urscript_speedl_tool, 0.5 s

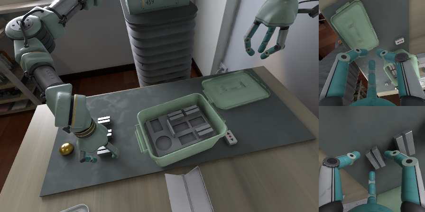R -232 519 234, 0 100 -1, 76 0 66, 62, tips 0 -39 146, 34 19 147, -34 20 147. L 294 293 452, 0 100 0, 35 0 -94, 23, tips 0 20 146, 17 -10 146, -17 -10 146. Base. Camera 554, -5 76 64, 100 7 0

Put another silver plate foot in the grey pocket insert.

speedl(in_tool([-0.003, 0.001, 0.002, 0.00, 0.00, 0.00]), a=5) # right
rq_move(148) # right
set_thumb([0.000, 0.009, 0.000]) # right
set_index([-0.008, -0.004, 0.000]) # right
set_middle([0.007, -0.004, 0.000]) # right
speedl(in_tool([0.000, 0.000, 0.000, 0.00, 0.00, 0.00]), a=5) # left
rq_move(213) # left
set_thumb([0.000, 0.000, 0.000]) # left
set_index([0.000, 0.000, 0.000]) # left
set_middle([0.000, 0.000, 0.000]) # left
set_base([0.000, 0.000, 0.000])
